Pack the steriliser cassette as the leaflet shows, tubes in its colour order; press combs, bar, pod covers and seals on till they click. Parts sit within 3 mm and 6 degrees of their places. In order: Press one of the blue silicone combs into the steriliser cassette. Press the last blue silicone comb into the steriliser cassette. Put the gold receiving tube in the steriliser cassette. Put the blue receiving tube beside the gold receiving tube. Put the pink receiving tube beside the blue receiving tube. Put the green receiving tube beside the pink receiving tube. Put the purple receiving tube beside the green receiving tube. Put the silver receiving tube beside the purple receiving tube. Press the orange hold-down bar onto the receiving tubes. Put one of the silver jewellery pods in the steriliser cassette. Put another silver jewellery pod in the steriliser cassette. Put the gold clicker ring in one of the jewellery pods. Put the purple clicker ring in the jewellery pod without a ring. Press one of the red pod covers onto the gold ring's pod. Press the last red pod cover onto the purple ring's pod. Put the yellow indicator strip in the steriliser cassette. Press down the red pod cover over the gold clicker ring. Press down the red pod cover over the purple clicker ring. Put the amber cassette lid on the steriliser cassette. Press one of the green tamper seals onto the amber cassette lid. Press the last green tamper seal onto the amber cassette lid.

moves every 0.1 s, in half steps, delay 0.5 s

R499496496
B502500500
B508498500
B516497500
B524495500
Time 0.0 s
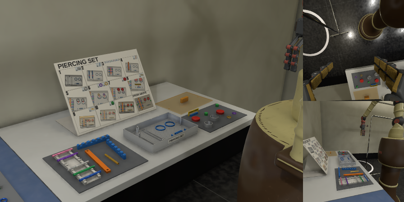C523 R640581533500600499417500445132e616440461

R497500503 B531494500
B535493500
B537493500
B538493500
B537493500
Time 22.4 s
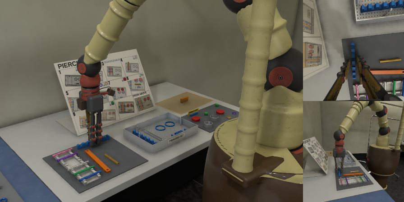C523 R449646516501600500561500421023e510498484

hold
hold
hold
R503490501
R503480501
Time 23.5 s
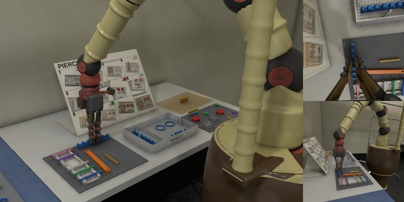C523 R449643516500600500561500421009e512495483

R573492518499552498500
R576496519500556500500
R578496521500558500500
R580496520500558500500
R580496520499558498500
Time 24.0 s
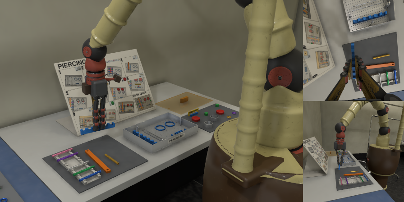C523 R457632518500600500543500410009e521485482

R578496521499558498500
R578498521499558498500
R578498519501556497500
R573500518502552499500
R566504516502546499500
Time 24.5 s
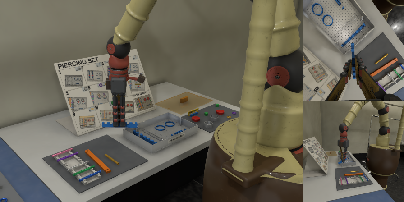C523 R478631524499600500492500400009e532480485

R555510514499540498500
R545514510499532498500
R532514508500522500500
R520512504502514499500
R511510501
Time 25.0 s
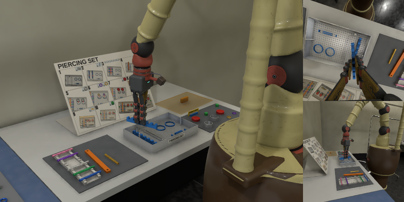C523 R499632530499600500440500420009e542477488

R506506500500502500500
R502502499
hold
hold
hold
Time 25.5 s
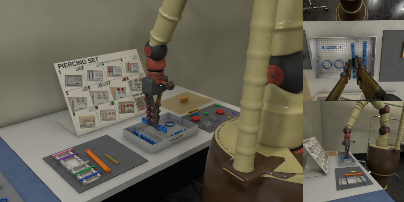C523 R506636531500600500426500433009e543478491

R504496499
hold
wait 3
R504504501
R504514501499500498500
R504524499497500497500
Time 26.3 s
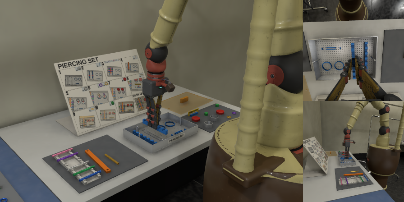C523 R506637531500600500426500433009e543479491

R502526499497500497500
R504522499499500496500
R502510499
R504504499
R504500499
R504500499
R501500497
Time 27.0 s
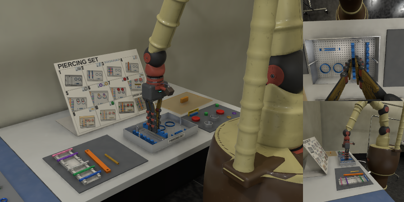C523 R507643532503600498426501433009e540483495

R499500498
R499500496
R500500500
R499500503
R501498504501500504500
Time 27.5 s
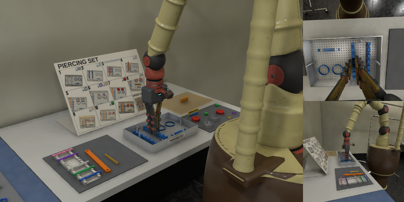C523 R507644531503600499426502433009e539484495

R504500501504500505500
R506504498506500504500
R504508499
R504508499
hold
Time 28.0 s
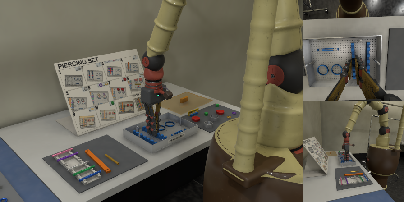C523 R506645531503600498426501433009e539484495

R504504499
R504500499
hold
hold
R504496499
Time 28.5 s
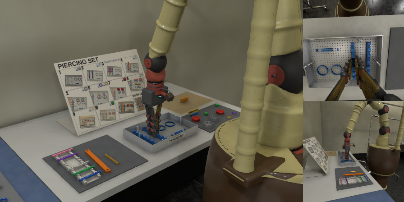C523 R506646531501600501426501433009e539484495

R504494499
hold
R504496499
hold
hold
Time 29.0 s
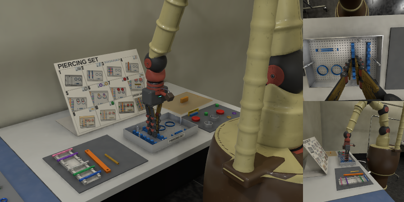C523 R506646531501600501426501433009e539484495

R504494499
R504490499
R502486499
R502484499
R502486499
R502488499
hold
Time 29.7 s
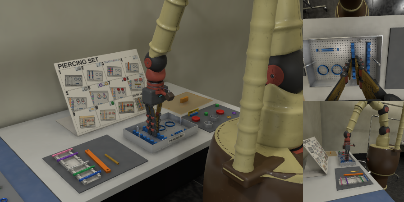C523 R506645531501600501426501433009e540483494

hold
hold
hold
hold
hold
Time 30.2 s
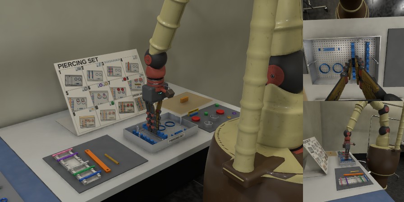C523 R506642531501600501426501433009e541482493

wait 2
R504500501498500501500
R504504501497500499500
R504506501497500497500
R502504499497500497500
R502502499
R502502499
hold
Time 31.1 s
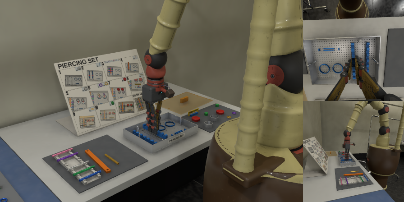C523 R507643531501600500426501433009e540483494

R501498497
hold
R499498498
R501498502
R501498504
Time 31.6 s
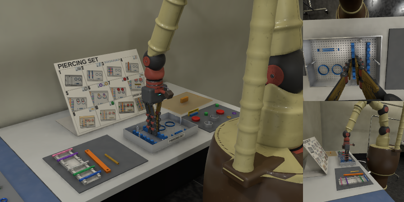C523 R506644531503600498426501433009e539484495

R503500501501500504500
R504500499504500505500
R504504499
R504510499503500501500
hold
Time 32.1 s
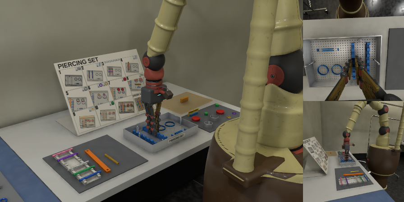C523 R506645532503600498426501433009e539484495

hold
R504504499
R504500499
hold
hold
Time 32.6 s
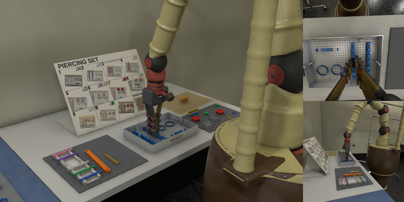C523 R506646531500600500426501433009e539484495

R504496499
R504494499
hold
hold
hold
R504496499500500500514
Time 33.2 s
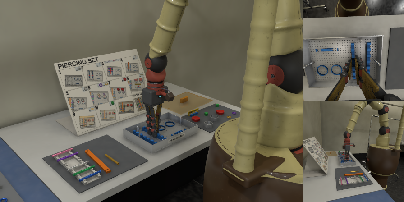C523 R506646531500600500426501433009e539484495

R504498499500500500507
hold
hold
hold
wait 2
R502496499
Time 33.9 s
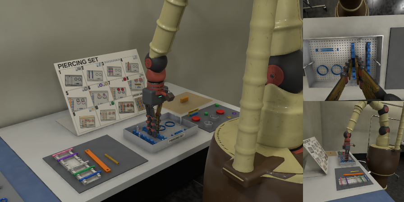C523 R506646531500600500426501433012e540484495

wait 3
R502492499
R502482499
R502466499
R501454496
R488450483
R476454470497500499503
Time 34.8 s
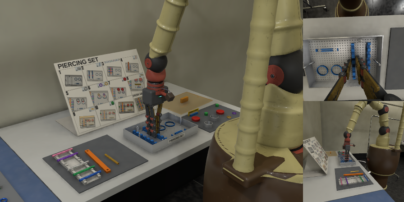C523 R506646531501600500426501433016e540484495

R462468454495500497503
R452484444495500497503
R445494436495500497503
R444496432495500497503
R444496432495500497497
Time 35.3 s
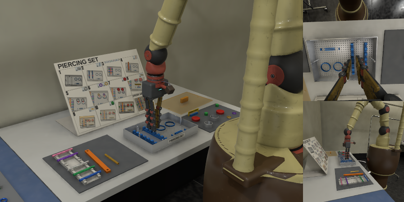C523 R503635528501600500426501433016e543477488

R444496432495500497500
R444498432493502498500
R445500434493502498500
R450504438493500498505
R455506447
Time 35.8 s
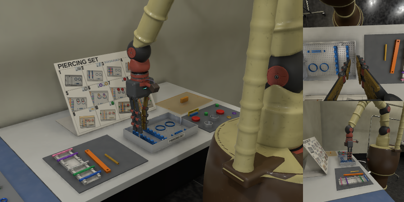C523 R490633513504600497426501433019e534477480

R465512457496500499500
R472514465
R484516478
R492514488498500501500
R498510494
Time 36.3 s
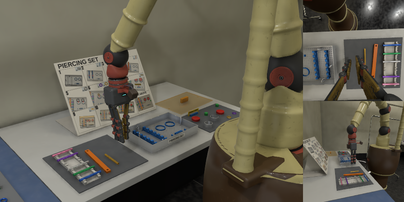C523 R475634496507599493426501433014e525481473

R501506497
hold
hold
hold
hold
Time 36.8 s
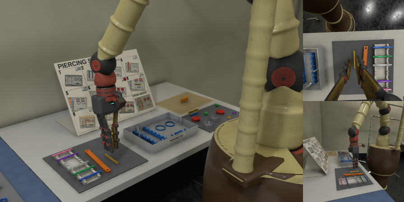C523 R469639489509599491426500433014e520485472

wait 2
R502504499
R502510499
R504520499
R502524499
R504524499
R502518499
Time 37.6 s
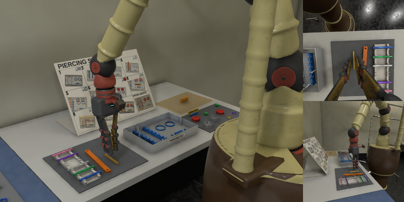C523 R469640489508599491426500433014e519485472

R502512499
R504506499
hold
R504498499
hold
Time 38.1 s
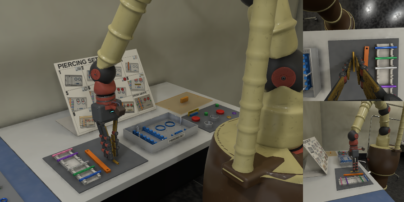C523 R469646489508599491426500433014e516489473

R504498499500500500492
hold
hold
hold
hold
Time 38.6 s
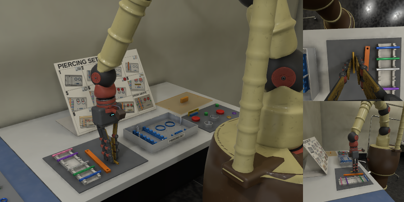C523 R469647489508599491426500433014e515490474

hold
hold
hold
R503496501500500500497
hold
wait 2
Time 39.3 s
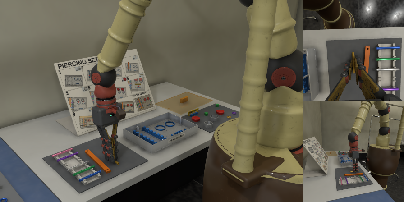C523 R469647489508599491426500433007e515490474

R502490499
R502482499
R502466499
R504450499500498500500
R510442505500490500500
R518446511497482499500
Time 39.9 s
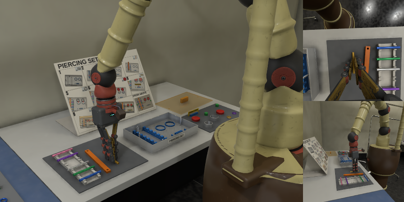C523 R469647489508599491426500433007e516490474

R530460520496470499500
R538476527496460499500
R546490531495452497500
R548496533493448498500
R549496534493446498500
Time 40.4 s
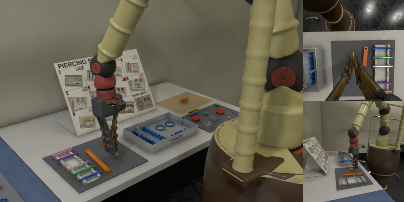C523 R471636490509599491430500428007e522482472

R551496534493446498500
R553496533491446499500
R553498533491446499500
R552498536491446499500
R550496536491446499500
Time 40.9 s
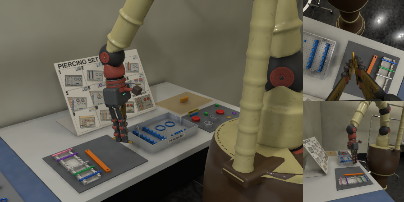C523 R481633498513599490463495407007e527480476

R549496534489446499500
R549498534489448499500
R548502531489452499500
R543504528491456499500
R535508524491462499500
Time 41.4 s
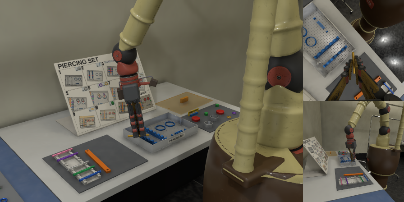C523 R494633507519598489513487402007e532479482

R530512520494470500500
R521514512496480499500
R515512508497486499500
R508508504
R504506501
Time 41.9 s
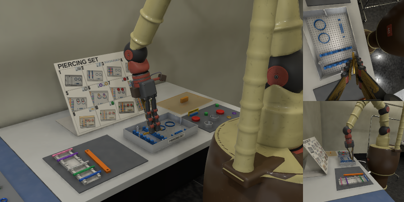C523 R507634516525596489556476421007e534480487

hold
hold
hold
hold
hold
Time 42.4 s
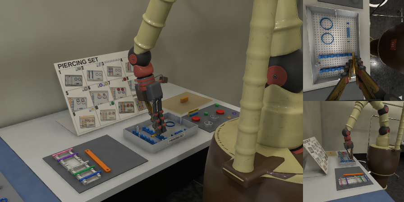C523 R510638519527596489565474428007e533483490

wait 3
R502502499
R502508499
R504514499
R504516501
R504514501
R502510499
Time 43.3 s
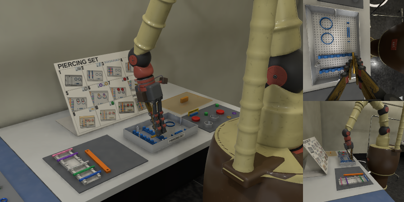C523 R510638519527596489565474428007e533483490

R502506499
R502502499
hold
hold
R504498499500500500504
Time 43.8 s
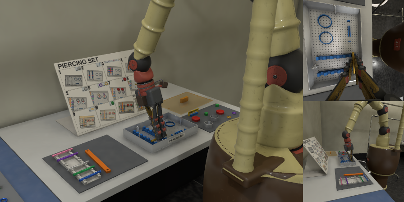C523 R510643519527596489564474428007e531486492

hold
hold
R502496499
hold
hold
hold
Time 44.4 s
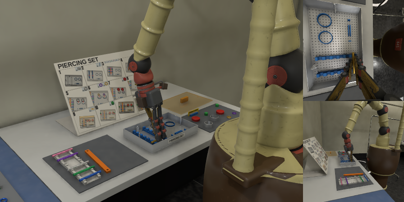C523 R510644519527596489564474428009e531486492

hold
R502490499
R502482499
R499468496
R494458489501500502503
R479458473503500503500
R465464459505500503500
R450478445505500503500
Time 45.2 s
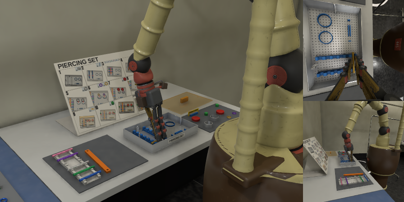C523 R510642519527596489564474428011e532485491

R441490435506500504500
R438496432506500504500
R437496430506500506500
R437496430506500506500
R437496430508500506500
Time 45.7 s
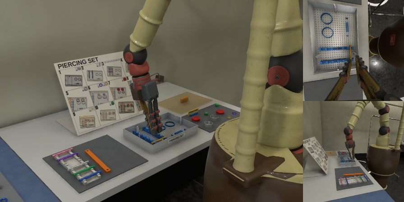C523 R502633510525597493565478427014e532479482

R437496428508500506500
R437498428506500506500
R435498429504502507500
R437498430506502506500
R440498433506500506500
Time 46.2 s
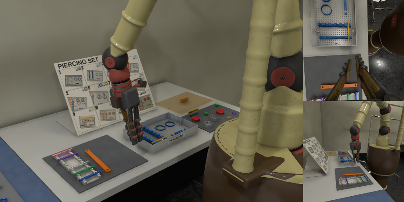C523 R485633492521598500566486426014e525479469

R444502436506500506500
R450506445504500505500
R459508452504500505500
R472508465
R480506477501500504500
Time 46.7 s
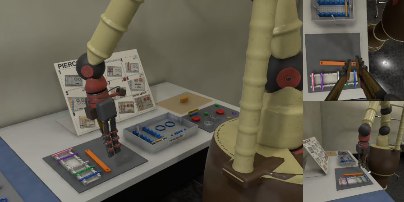C523 R465633471516598508566495425014e518482457

R492506490
R499504496
hold
R502498499
hold
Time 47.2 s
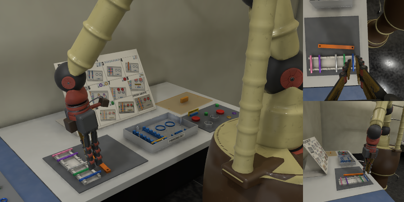C523 R456636461514598511566499425014e513486449

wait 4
R502502499
R502510499
R500520500500502500500
R501526502
R503524501
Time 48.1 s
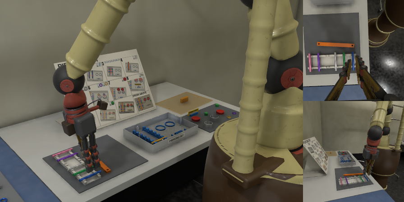C523 R456637461513599511566500425014e512487449

R503518501
R502510499
R502504499
R502500499
hold
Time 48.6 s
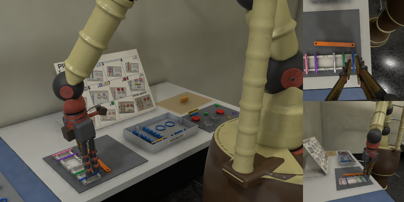C523 R455643461514598511566499425014e509491450

hold
R502496499502502499492
hold
R504496499500500500500
R504496499
